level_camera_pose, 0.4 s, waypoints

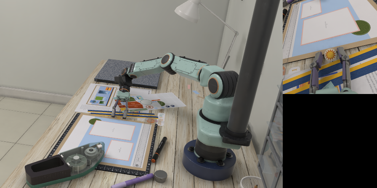R -37 622 1135, -11 56 -82, -99 0 13, 34. Camera 637, 4 42 91, 100 -8 0
R491655534489556418401500513034

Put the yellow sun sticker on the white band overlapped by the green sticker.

R491655534489556418401500513027
